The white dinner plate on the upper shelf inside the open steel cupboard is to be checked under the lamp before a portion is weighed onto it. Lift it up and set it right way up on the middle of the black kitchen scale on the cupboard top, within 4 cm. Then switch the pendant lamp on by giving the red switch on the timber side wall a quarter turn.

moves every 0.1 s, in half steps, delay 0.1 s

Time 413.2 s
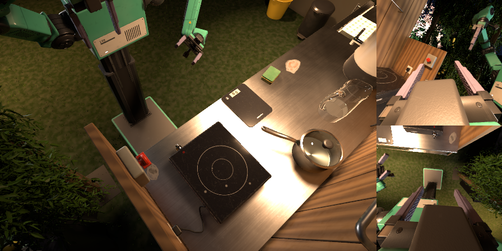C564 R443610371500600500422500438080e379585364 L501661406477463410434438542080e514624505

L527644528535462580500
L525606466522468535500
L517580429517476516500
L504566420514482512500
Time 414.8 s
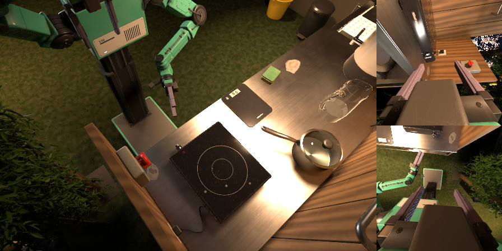C564 R442610371500600500422500438080e379585364 L488708369522504402500400495080e511671484

L491498495
hold
hold
hold
hold
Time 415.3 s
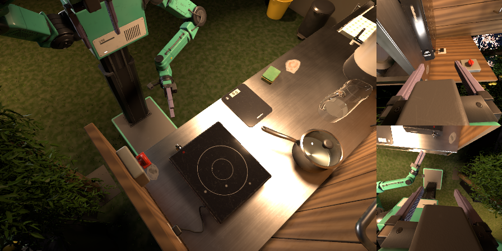C564 R442610371500600500422500438080e379585364 L486707367520505402501400495080e511672483

hold
L498498502
hold
L498498502
hold
L498498502
hold
R498502502 L498502502
R498508502e500510500 L498508502e502508498
R498514502e502518502 L498514502e502516498
R498518500e502524502 L500518500e502524500
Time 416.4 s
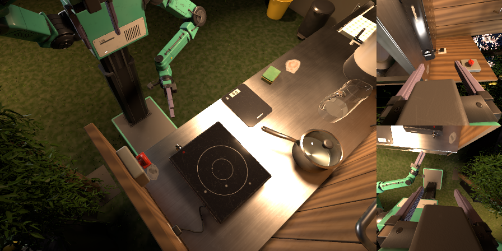C564 R442611371500600500422500438080e379586364 L486708368520505402501400495080e511673483

R498526502e500528500 L500524500e500528500
R498532502e500534500 L498532502e500534500
R498538502e500540500 L498538502e500540500
R496542503e500544498 L498544502e500544498
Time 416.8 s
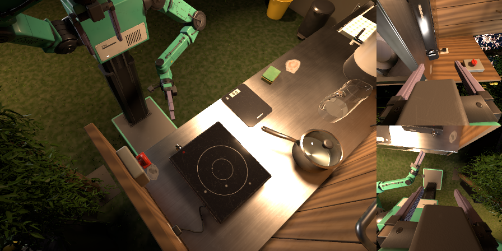C564 R442617371500600500422500438080e379592364 L486714368520505402501400495080e511679483

R498548502e497544496 L498548502e498544498
R498548502e497542496 L498546500e498544498
R498544502e500542498 L498544500e498542498
R498538500e502540500 L498538502e500540500
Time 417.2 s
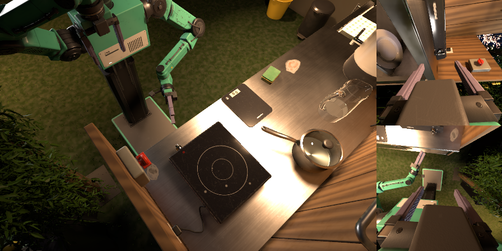C564 R442628371500600500422500438080e379602364 L486725368520505402501400495080e511689482

R498538502e502540500 L498536502e500540500
R498538502e502540500 L500538502e500540500
R498538502e500540500 L500540502e500540500
R498540502e500540500 L500540500e500540498
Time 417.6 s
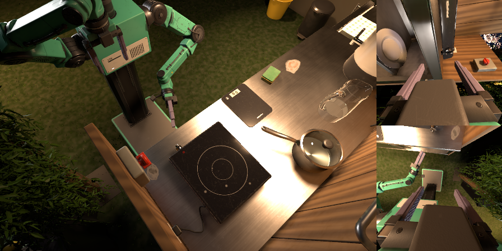C564 R442637371500600500422500438080e379611363 L486734368520505402501400495080e510698482

R498538502e502540500 L498538500e500540498
R498536500e502540500 L498534502e502538500
R498540502e500540500 L498538502e500540500
R498540502e500540500 L498540500e500540500
